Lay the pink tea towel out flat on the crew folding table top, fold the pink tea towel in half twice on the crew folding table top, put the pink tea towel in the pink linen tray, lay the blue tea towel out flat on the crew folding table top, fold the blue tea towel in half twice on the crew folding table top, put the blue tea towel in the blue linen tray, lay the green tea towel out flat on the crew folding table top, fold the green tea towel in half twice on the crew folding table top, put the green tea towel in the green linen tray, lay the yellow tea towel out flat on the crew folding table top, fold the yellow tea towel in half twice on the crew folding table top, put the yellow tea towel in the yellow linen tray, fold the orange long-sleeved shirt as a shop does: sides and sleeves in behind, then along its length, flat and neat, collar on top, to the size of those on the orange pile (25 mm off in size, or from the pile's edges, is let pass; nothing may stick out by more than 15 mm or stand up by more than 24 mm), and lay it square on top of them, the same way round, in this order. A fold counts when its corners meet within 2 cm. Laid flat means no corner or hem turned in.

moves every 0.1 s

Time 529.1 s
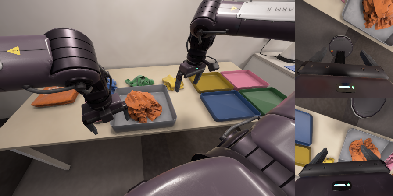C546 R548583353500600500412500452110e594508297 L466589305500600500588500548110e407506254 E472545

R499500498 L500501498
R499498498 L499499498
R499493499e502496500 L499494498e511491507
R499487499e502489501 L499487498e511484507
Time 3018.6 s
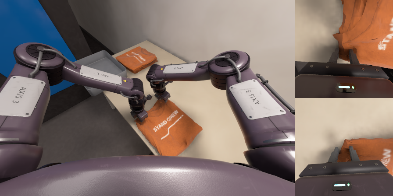C554 R529657361528595515564493423034e558552317 L487657324500600500564500423033e426545315 E500555

R498504501
hold
L499502501
hold
R499501502499500500495 L499502501499500500495
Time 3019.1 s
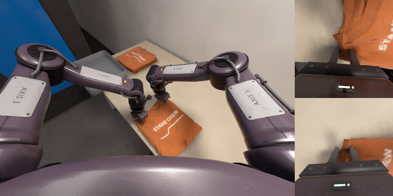C554 R529657361528595515564493423034e557552317 L487657324500600500564500423033e426546315 E500555

Re506493500
R499502502 L499502501500500500495
R499502502500500500505
hold
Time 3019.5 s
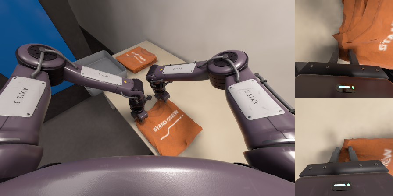C554 R529657361528595515564493423029e557551317 L487658324500600500564500424031e426546315 E500555

R499502501
R499502501500500500495 L499501501500500500495
hold
R500502501500500500495 L500501501500500500490
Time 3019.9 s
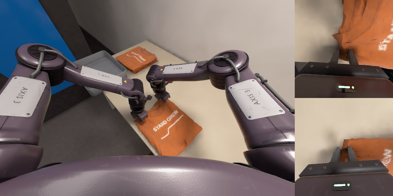C554 R529657361528595515564493423024e557551317 L487657324500600500564500423028e426546315 E500555

L500501500
R500502501500500500495 L499501500500500500495
L499502500
R499503501500500500496 L500502500500500500496
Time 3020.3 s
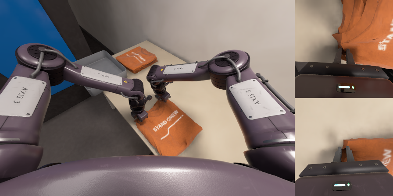C554 R529657361528595515564493423014e557551317 L487657324500600500564500423014e426546315 E500555

R500503501
R500502500500500500497 L500502500499500500497
R500501500
R500501501500500499495 L500502500500500500495
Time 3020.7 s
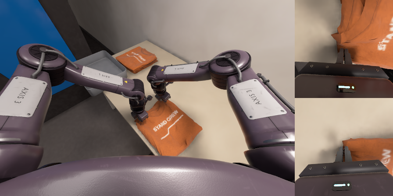C554 R530657360528595515564494423005e558551317 L487657323500600499564500424003e426546315 E500555

R500502501
L500501500
L500501500
R500503501 L500502500
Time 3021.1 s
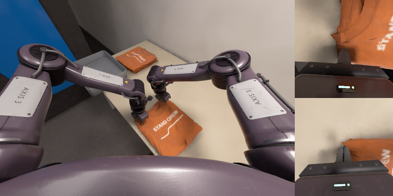C554 R530657360528595515564493423002e558551317 L488657323500600500564500424000e427546315 E500555

hold
R499502501
hold
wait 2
R499500501 L499500501
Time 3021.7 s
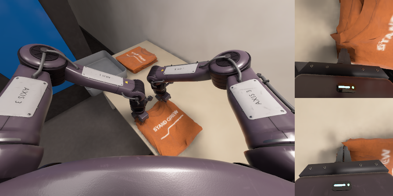C554 R530657360528595515564493423002e558551317 L488658323500600500564500423000e427546315 E500555

R500497501 L499497501
R500493500 L500493500
R500490500 L501490499
R500488500 L501488498
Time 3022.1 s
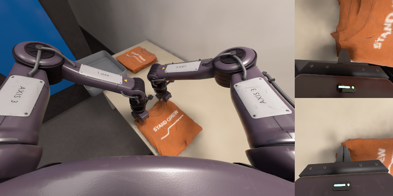C554 R530653359528595515564493423002e560549317 L488653322500600500564500423000e426544315 E500555

R501487500 L500487498
R501487499 L501487499
R501488499 L500488500
R500492499 L499491500
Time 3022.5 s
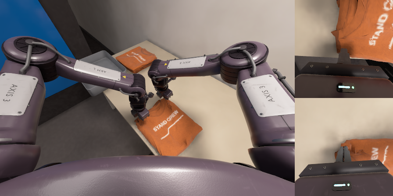C554 R531647358528595515564493423002e562545316 L489647321500600500564500423000e425541314 E500555

R499495500 L500495500e507492501
R499499501
hold
hold
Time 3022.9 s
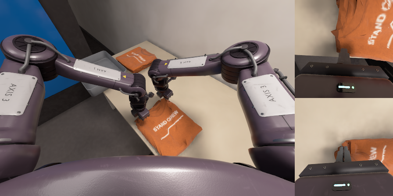C554 R531647358528595515564493423002e563545316 L489647321500600500564500423000e425540314 E500555

hold
hold
L499503503499500499500
L499505506499500499518
L500509510498500498500
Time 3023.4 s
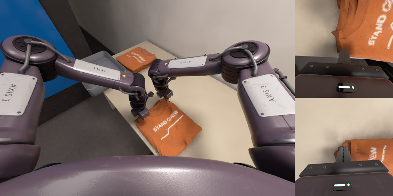C554 R531647358528595515564493423002e563545316 L489648322500600499564499424000e425541314 E500555

L500513513496500497535
L499515515495500496500
L499516516495500495537
L500516515495500496500
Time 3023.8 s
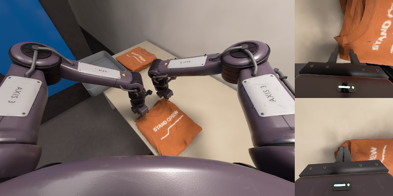C554 R531647358528595515564493423002e563545316 L489653328506600492564490424043e424545315 E500555

L500515515496500496500
L500513510497500497500
L500511506
L500510503
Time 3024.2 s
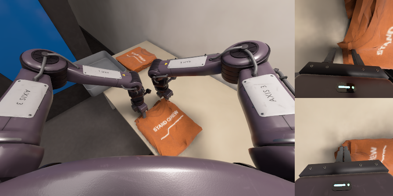C554 R531647358528595515564493423002e563544316 L490659332510599488564484424051e425550315 E500555

L499509502
L499507502
hold
hold
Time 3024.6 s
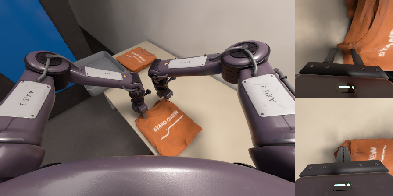C554 R531647358528595515564493423002e563545317 L490660333510599488564485424051e426551315 E500555

hold
L499504501500500500493
hold
hold
hold
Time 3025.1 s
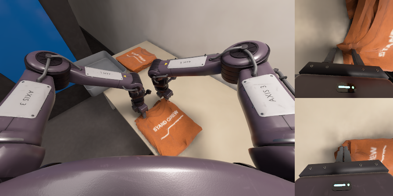C554 R531647358528595515564493423002e563545317 L490660333509599489564485424046e426551315 E500555

hold
hold
L499504501499500499493
hold
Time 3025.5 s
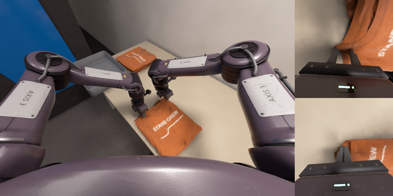C554 R531647358528595515564493423002e563545317 L490660333510599488564484425037e426551315 E500555

L498504502500500500492
hold
L498504502500500500493
L497504503
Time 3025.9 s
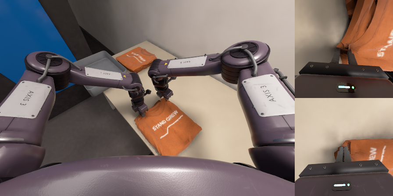C554 R531647358528595515564493423002e563545317 L490661333510599488564484424023e426551315 E500555

L496504503500500500490
L497504503500500501490
L497505503501500501494
hold
